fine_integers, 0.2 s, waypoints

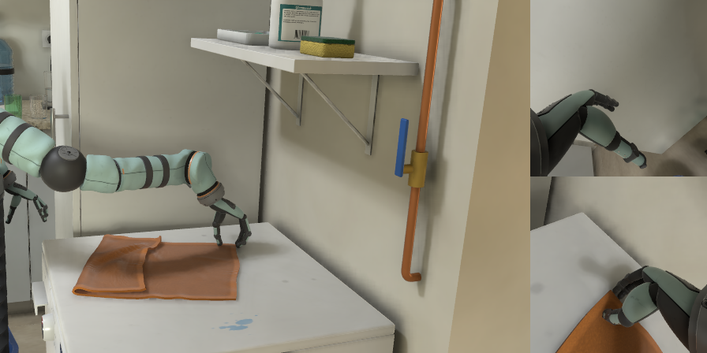R 653 -339 866, -4 0 -100, 98 -21 -4, 30, tips 13 18 104, 18 60 105, 4 60 105. L 236 239 762, 0 0 -100, -100 0 0, 81, tips 13 10 103, 18 -89 104, 3 -89 105. Camera 156 -1658 1390, 39 89 -25, 92 -39 6
65312,-33891,86586,-24173,-19598,476,2956,1292,1819,10419,1781,6049,10510,365,6021,10500,23604,23919,76234,-22211,22210,24,8060,1267,1025,10334,1784,-8896,10429,345,-8945,10526

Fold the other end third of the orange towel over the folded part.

65304,-33902,86338,-24179,-19604,469,2948,1307,1872,10422,1777,6078,10498,365,6057,10499,23613,23907,76212,-22209,22207,7,8060,1267,1024,10334,1784,-8896,10429,345,-8945,10527
